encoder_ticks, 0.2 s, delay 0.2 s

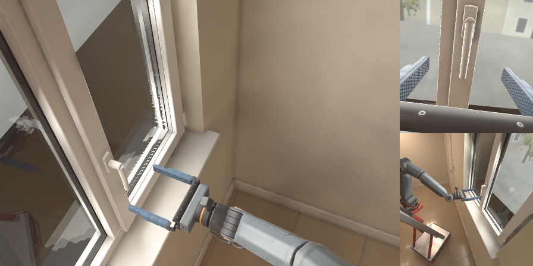R joints 75 16 116 141 49 29, 326 -674 1393, 69 -72 0, -72 -69 -1, 128. Torso joints 771. Camera 360 -53 2431, -19 -57 -80, -93 36 -4
2896,2229,3367,3651,2605,2377,128,771

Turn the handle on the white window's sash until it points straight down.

2916,2189,3411,3623,2621,2393,128,771
